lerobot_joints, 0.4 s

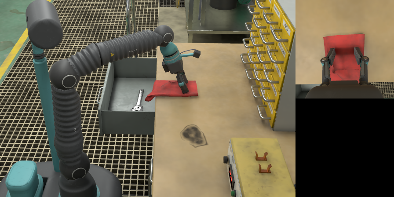R joints -29 -4 90 -11 74 30, 495 189 183, 38 0 -92, -1 -100 0, 56. Torso joints 152. Camera 402 -1144 1044, -3 82 -57, 100 4 0
{"j1.pos": -28.7, "j2.pos": -3.6, "j3.pos": 90.3, "j4.pos": -11.2, "j5.pos": 73.9, "j6.pos": 30.4, "grip.pos": 59, "t1.pos": 152.0}

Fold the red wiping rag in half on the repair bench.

{"j1.pos": -34.5, "j2.pos": -10.6, "j3.pos": 97.5, "j4.pos": -13.2, "j5.pos": 75.5, "j6.pos": 36.7, "grip.pos": 58, "t1.pos": 151.7}
